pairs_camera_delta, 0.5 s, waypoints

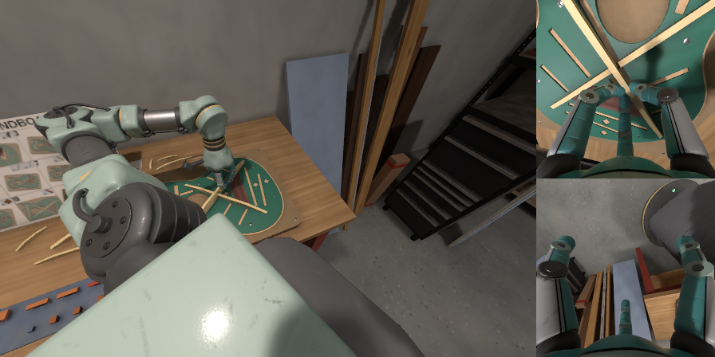R 431 253 192, 0 64 77, -91 -32 27, 142, tips 0 -82 147, 71 41 147, -71 41 147. L -152 17 609, -1 74 67, -91 -28 29, 4, tips 0 14 147, 6 -5 145, -6 -5 146. Base. Head 45 50. Camera 530, 0 -64 -77

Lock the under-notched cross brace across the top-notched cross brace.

R: position x=+0 y=+0 z=+0 index index_x=+0 index_y=+0 index_z=+0 middle middle_x=+0 middle_y=+0 middle_z=+0 | L: position x=-3 y=+2 z=+3 rotation rx=+1.9 ry=+0.3 rz=+2.6 grip=-4 thumb thumb_x=+0 thumb_y=-12 thumb_z=-6 index index_x=-9 index_y=+7 index_z=-6 middle middle_x=+10 middle_y=+8 middle_z=-7 | base forward=+0 left=+0 turn_left=+0.0
